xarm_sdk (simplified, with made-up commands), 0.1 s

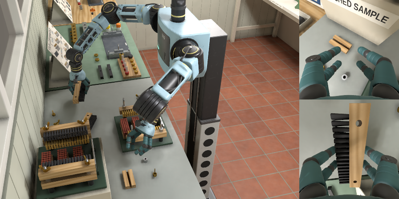R 518 -287 85, 0 0 -100, 99 -16 0, 51, tips 19 -32 130, 19 35 131, -19 35 131, -19 -32 131. L 318 263 104, 59 39 -71, 55 -84 0, 35, tips 19 26 131, 19 -25 131, -19 -26 131, -19 25 131. Base. Camera 491 1267 1115, -19 -79 -59, -97 24 -1
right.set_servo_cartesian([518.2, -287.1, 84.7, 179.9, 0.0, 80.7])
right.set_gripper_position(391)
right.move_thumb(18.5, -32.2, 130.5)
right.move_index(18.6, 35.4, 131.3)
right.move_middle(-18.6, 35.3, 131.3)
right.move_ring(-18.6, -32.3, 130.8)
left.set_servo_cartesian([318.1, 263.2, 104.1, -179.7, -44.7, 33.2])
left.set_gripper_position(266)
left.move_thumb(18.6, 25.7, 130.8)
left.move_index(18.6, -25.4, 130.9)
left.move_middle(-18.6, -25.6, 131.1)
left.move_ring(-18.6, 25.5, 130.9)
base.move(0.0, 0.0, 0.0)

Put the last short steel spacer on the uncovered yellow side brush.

right.set_servo_cartesian([479.0, -237.5, 124.8, 180.0, 0.0, 65.9])
right.set_gripper_position(277)
right.move_thumb(18.5, -9.1, 123.9)
right.move_index(18.6, -2.9, 118.4)
right.move_middle(-18.6, -1.9, 118.6)
right.move_ring(-18.6, 2.8, 118.0)
left.set_servo_cartesian([292.1, 256.8, 85.5, -179.3, -44.4, 23.2])
left.set_gripper_position(265)
left.move_ring(-18.6, 25.5, 131.0)
base.move(-0.3, 0.1, 0.0)
